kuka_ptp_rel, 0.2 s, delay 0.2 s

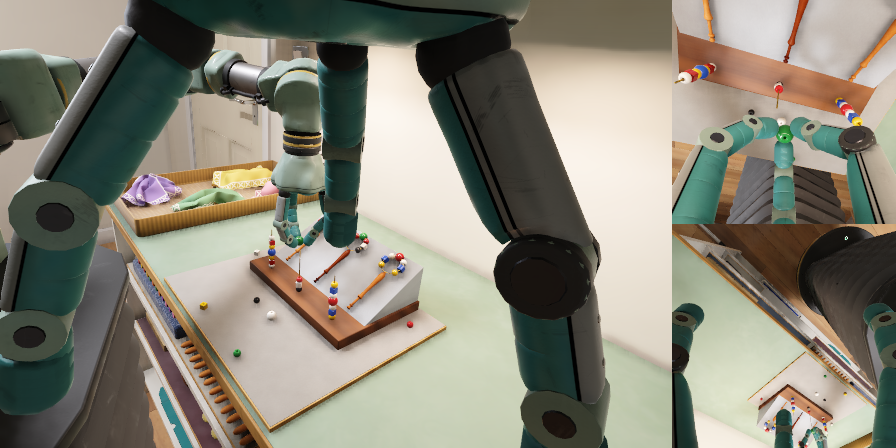R joints 120 42 -78 122 -99 129 96, 330 -170 360, 0 0 -100, -57 82 0, 142, tips 0 -82 147, 71 41 147, -71 41 147. L joints 101 60 -101 115 -118 104 -2, 434 313 148, 0 0 -100, 92 -39 0, 13, tips 0 15 146, 12 -7 146, -12 -7 146. Torso joints 332. Base. Camera 299 -282 448, 29 87 -41, 95 -29 7

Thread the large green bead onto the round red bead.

L: PTP_REL {A1 -0.41, A2 0.20, A3 -0.05, A4 0.14, A5 -0.19, A6 -0.37, A7 0.01}
L: GRIP(0.0)
